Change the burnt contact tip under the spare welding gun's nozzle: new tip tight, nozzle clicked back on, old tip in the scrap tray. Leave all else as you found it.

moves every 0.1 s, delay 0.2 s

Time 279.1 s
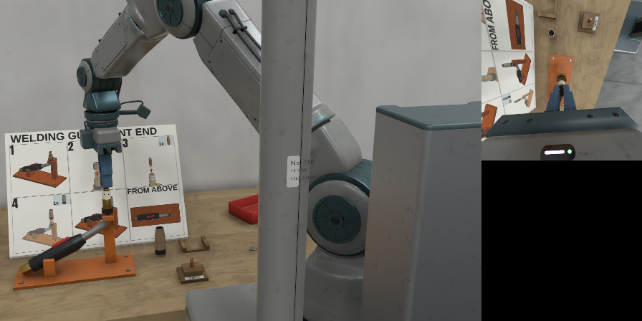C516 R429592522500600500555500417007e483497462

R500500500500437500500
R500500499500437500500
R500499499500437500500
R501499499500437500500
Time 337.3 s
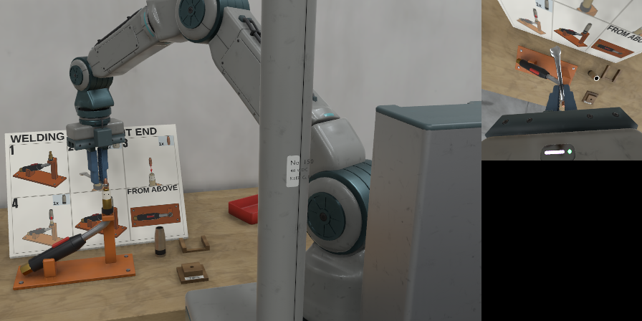C516 R424592527500600500579500561009e489502476

hold
R502500501500504500500
hold
hold
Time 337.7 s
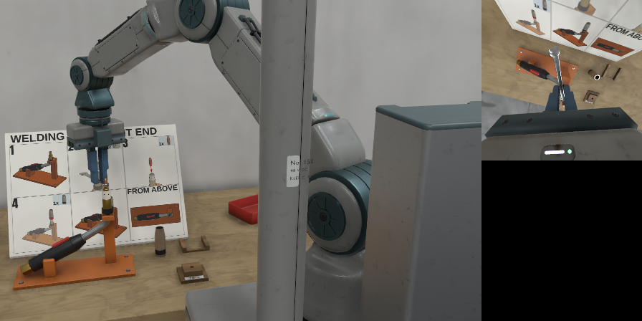C516 R424592527500600500580500560009e489502476

R501500500500497499500
R500500499500491499500
R499500499500488500500
R498500498500488500500
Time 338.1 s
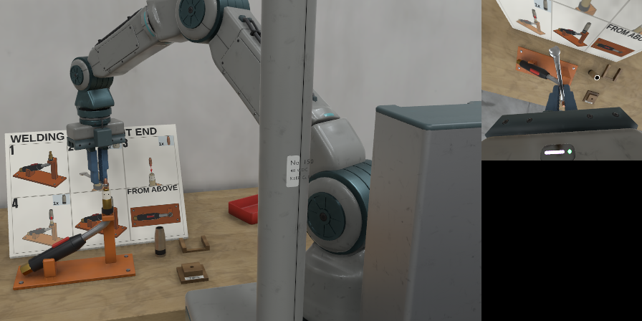C516 R424592527500600500576500565008e489502476

R499500499500492500500
hold
R500499500500499500500
hold
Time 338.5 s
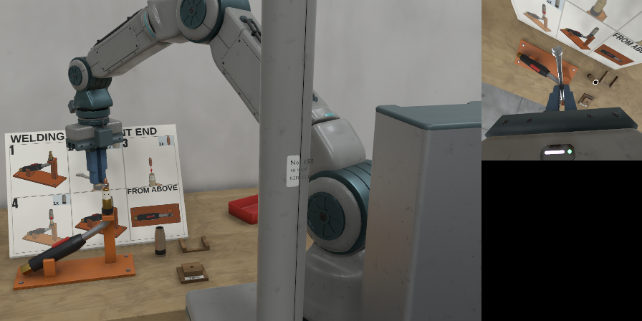C516 R424592527500600500569500573008e489502477

hold
R500495500500499500500
R500491500500498500500
R500486500
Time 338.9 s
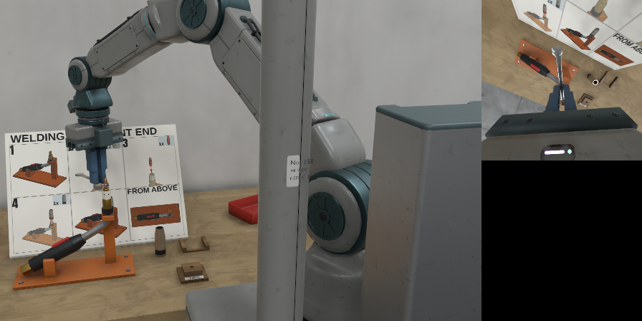C516 R424591527501600500567500574008e489502477

R501484500
R506482501500499501500
R513484501
R526494503500497500500
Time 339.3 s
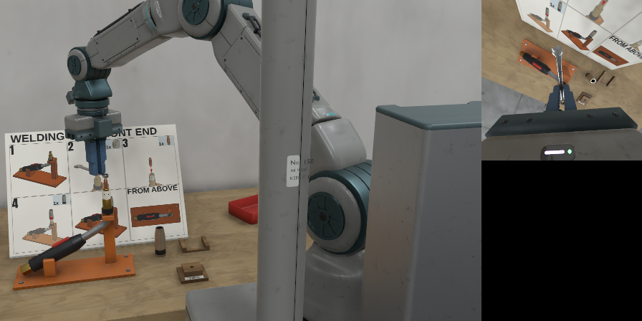C516 R424585527500600500567500575008e491500476

R538507504500496499500
R548515506500495500500
R553517506500494500500
R554518506500494500500
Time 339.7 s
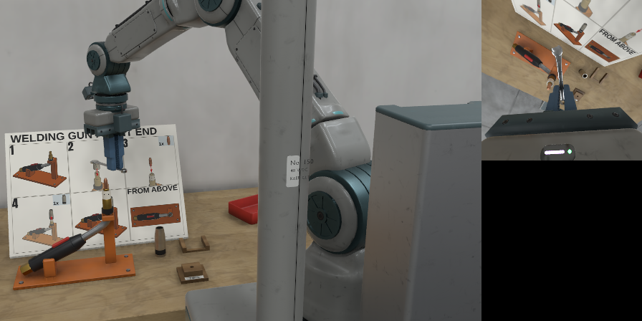C516 R438586529500600500563500578008e500494475

R554519506500494500500
R554520506500494500500
R554521506500494500500
R552523506500495499500
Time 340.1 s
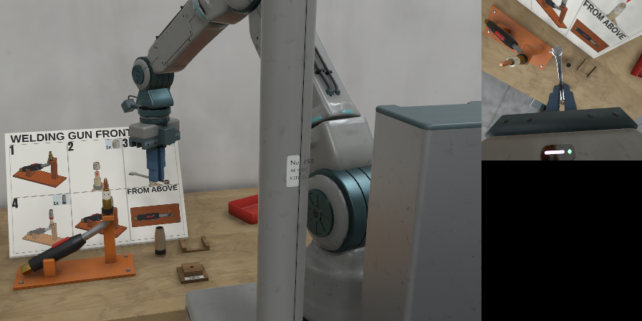C516 R463595533499600500554500584008e511489476

R551525506500495499500
R551527506500494500500
R551528506500494500500
R550529506500495500500
